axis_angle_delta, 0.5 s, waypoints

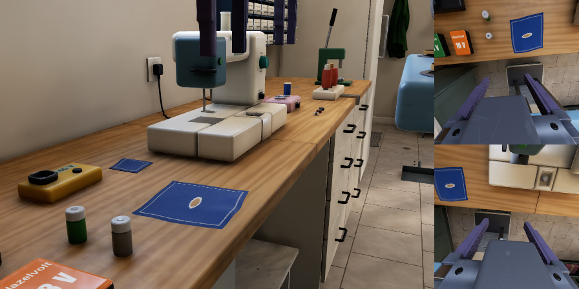R 605 -177 272, 0 0 -100, 0 -100 0, 80. L 561 239 272, 0 0 -100, 0 -100 0, 80. Camera 357 694 285, 41 -87 -27, -91 -43 -1

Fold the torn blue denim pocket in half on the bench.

left position: 0.5 -1.6 -1.7; rotation: 0.00 0.00 1.00 8.6; gripper: 4.4
